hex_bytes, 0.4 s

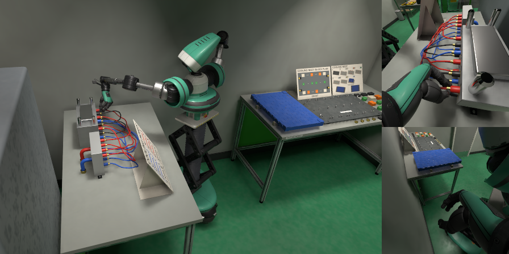R 110 953 2157, 8 87 48, 91 14 -39, 29, tips 15 25 124, 24 69 125, 6 68 125, -10 40 66, -21 39 59. L -575 1113 1797, -42 87 -26, -72 -14 68, 3, tips 11 -34 124, 25 -51 126, 8 -53 127, -10 -42 58, -22 -41 53. Base. Camera 2093, 4 56 83, 100 -8 0

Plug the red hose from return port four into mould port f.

800800800800800800B3F8008008008008008008008008008008008008008008007927AB7B5800800800FFF7FE7F08007FC8147F67F88147F58017F57EB800800800803805802
